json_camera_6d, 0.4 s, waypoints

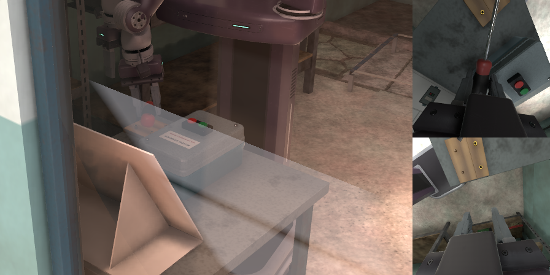R -230 -176 1792, -3 89 46, -68 32 -66, 41. L -133 -66 1593, 13 88 46, 99 -12 -5, 33. Base. Camera 827, 2 -89 -46
{"right": {"position": [-0.230, -0.176, 1.792], "rotation": [0.732, 0.335, -0.593, -0.681, 0.320, -0.659], "gripper": 0.041}, "left": {"position": [-0.133, -0.066, 1.593], "rotation": [-0.013, -0.466, 0.884, 0.992, -0.119, -0.048], "gripper": 0.033}, "base": [0.000, 0.000, 0.000]}

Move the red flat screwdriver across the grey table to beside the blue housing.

{"right": {"position": [-0.231, -0.176, 1.792], "rotation": [0.732, 0.335, -0.593, -0.681, 0.321, -0.658], "gripper": 0.041}, "left": {"position": [-0.183, -0.008, 1.604], "rotation": [0.532, -0.384, 0.755, 0.841, 0.137, -0.523], "gripper": 0.023}, "base": [0.000, 0.000, 0.000]}
